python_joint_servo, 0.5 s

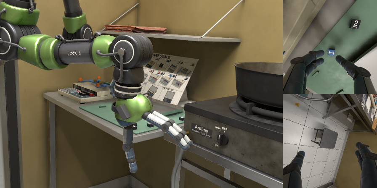R joints 36 -21 117 0 -100 0, 334 -397 150, 48 -34 -81, 66 -47 59, 126, tips 0 -75 146, 12 74 147, -12 74 147. L joints 61 13 68 35 -79 91, 341 602 56, -9 3 -100, 92 -38 -9, 29, tips 0 24 145, 12 -23 147, -12 -22 147. Torso joints 843. Base. Camera 185 -1006 423, 17 96 -21, 99 -16 5
right.servo_j([0.620, -0.368, 2.036, 0.004, -1.747, -0.005])
right.gripper.move(0.126)
right.move_thumb(0.000, -0.075, 0.146)
right.move_index(0.012, 0.074, 0.147)
right.move_middle(-0.012, 0.074, 0.147)
left.servo_j([1.060, 0.221, 1.192, 0.609, -1.372, 1.582])
left.gripper.move(0.029)
left.move_thumb(0.000, 0.024, 0.145)
left.move_index(0.012, -0.023, 0.147)
left.move_middle(-0.012, -0.022, 0.147)
torso.move(0.843)
base.move(0.000, 0.000, 0.000)

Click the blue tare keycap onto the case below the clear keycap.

right.servo_j([0.619, -0.368, 2.036, 0.004, -1.747, -0.004])
left.servo_j([1.059, 0.250, 1.076, 0.628, -1.297, 1.514])
left.move_thumb(0.000, 0.024, 0.146)
left.move_middle(-0.012, -0.023, 0.147)
